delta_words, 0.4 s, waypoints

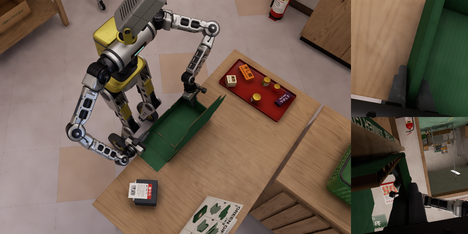R -83 1592 682, 60 13 79, -80 2 60, 2. L 193 1605 891, 26 94 -22, -61 -1 -79, 10. Base. Camera 2448, 4 90 44, 100 -5 0

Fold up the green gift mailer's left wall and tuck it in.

R left 20 up 5 near 17 ccw 1 open 26 L right 5 down 21 away 3 ccw 1 close 1 B500500500
